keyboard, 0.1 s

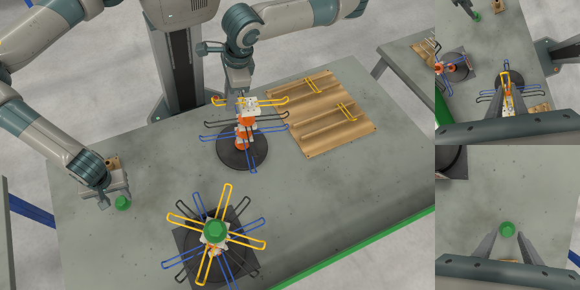R -317 894 279, 0 100 0, -96 0 -29, 57. L 40 654 492, -6 100 -2, -18 0 98, 21. Base. Camera 944, 1 88 47, 100 -1 0

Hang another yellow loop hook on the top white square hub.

L> f2 x21
